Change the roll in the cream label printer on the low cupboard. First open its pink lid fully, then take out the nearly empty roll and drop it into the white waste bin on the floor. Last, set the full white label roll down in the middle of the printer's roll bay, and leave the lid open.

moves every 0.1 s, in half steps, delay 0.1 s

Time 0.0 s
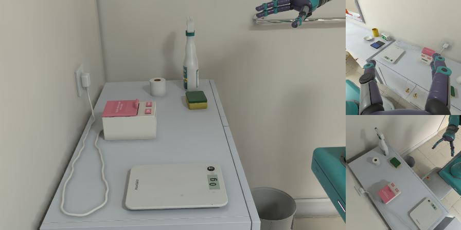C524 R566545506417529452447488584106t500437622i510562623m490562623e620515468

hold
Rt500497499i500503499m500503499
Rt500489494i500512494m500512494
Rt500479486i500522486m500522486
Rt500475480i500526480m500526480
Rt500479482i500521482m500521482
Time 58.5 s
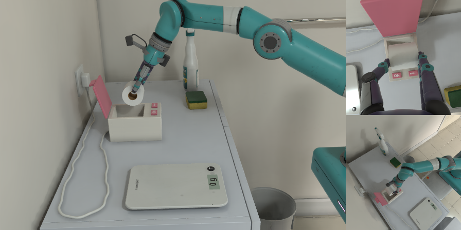C524 R472591515450586503507500600052t500469624i510535632m490536632e560555488

R476544492501500502500
R474556493
R483552498500500500500
R491546500501500497500
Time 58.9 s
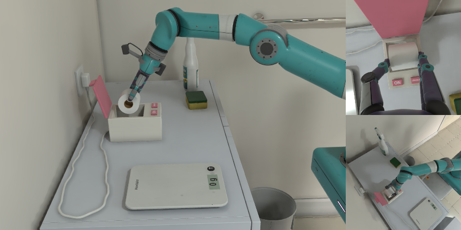C524 R468599514449586504507500600052t500469624i510535632m490536632e558559487

R494542501500500496500
R496532502
R499526503501500497500
R501522502501500497500
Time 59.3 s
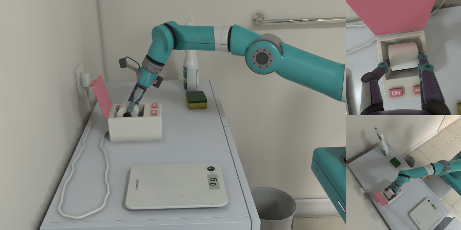C524 R467607514451587503507500600052t500469624i510535632m490536632e556564488

R498522501
R499522503499500498500
R499520503499500498500
hold
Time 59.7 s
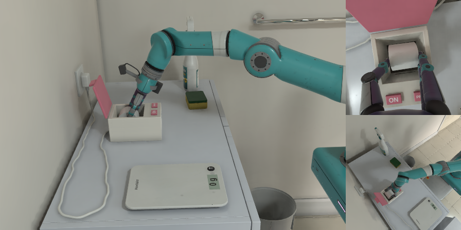C524 R467612514453588504507500600052t500469624i510535632m490536632e555567488

R500504500
hold
hold
Rt500491499i500499500m500499500
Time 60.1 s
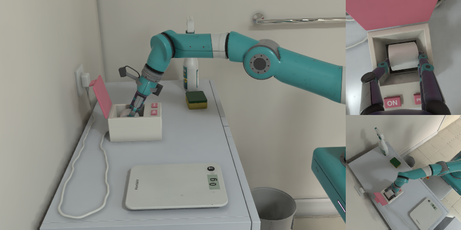C524 R467613514453588503507500600052t500469624i510535632m490536632e555568488

Rt500487499i500499500m500499500
Rt500486499i500500501m500499500
Rt500485498m500501500
Rt500485498
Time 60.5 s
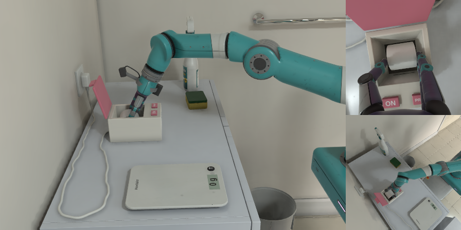C524 R467613514453588503507500600057t500461623i510532632m490533632e555568488

hold
Rt500491499
hold
hold
R504486500
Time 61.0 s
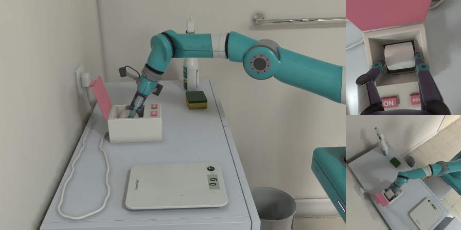C524 R467613514453588503507500600059t500456623i510528633m490530632e555568488

R511470499
R514458502502500499500t500506500
R519456502t500512500
R524456503502500499500t500516500
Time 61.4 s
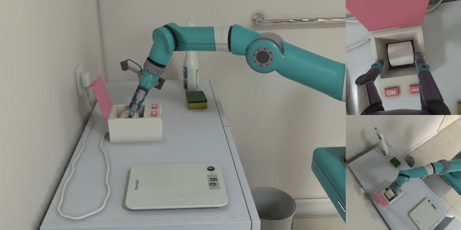C524 R469608514453588503507500600062t500456623i510531632m490532632e556563488

R534452500504500498500t500506500
R547442500506502499500t500499500
R536458500
R518480500t500498500
